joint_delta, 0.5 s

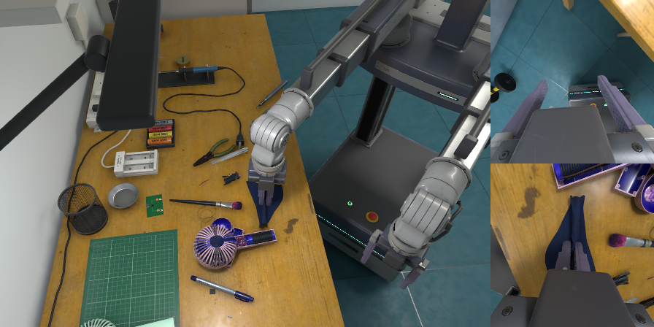R joints -3 108 121 0 -90 -31, 680 -138 774, 1 0 -100, 55 -83 0, 5. L joints 0 91 122 0 -90 0, 662 170 774, 0 0 -100, 0 -100 0, 80. Torso joints 523. Camera 1103 146 1559, -48 -39 -78, -63 78 -1

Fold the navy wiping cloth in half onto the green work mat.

R467491491414542529495
